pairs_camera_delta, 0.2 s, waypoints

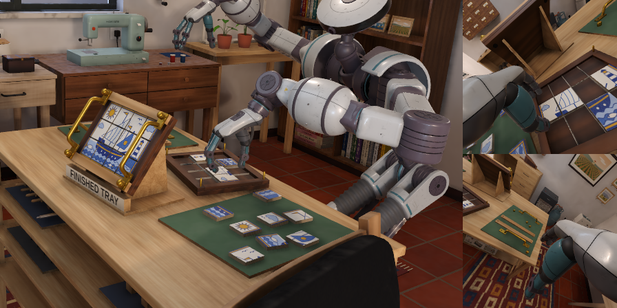R -133 -413 2401, -8 94 33, -83 12 -54, 119, tips 21 -14 152, 30 130 154, 6 130 155. L -12 27 1834, -8 95 31, 90 -6 44, 69, tips 21 -13 153, 30 -102 155, 5 -103 155. Base. Camera 693, 8 -94 -32

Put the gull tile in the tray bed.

R: position x=+0 y=+0 z=-1 thumb thumb_x=+0 thumb_y=+0 thumb_z=+0 index index_x=+0 index_y=+0 index_z=+0 | L: position x=+6 y=+10 z=-48 rotation rx=-0.1 ry=-0.5 rz=-0.2 grip=+1 thumb thumb_x=+0 thumb_y=+0 thumb_z=+0 index index_x=+0 index_y=+0 index_z=+0 middle middle_x=+0 middle_y=+0 middle_z=+0 | base forward=+0 left=+0 turn_left=+0.0
